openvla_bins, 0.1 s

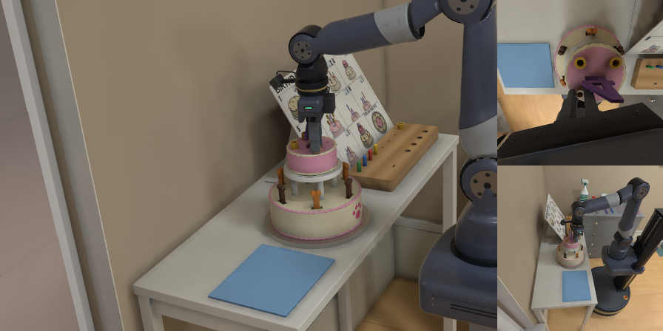R 147 -46 1731, 10 90 41, 24 -43 87, 16. Base. Camera 1740, -11 -90 -41

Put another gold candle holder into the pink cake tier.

128 128 128 128 128 128 61 128 128 128
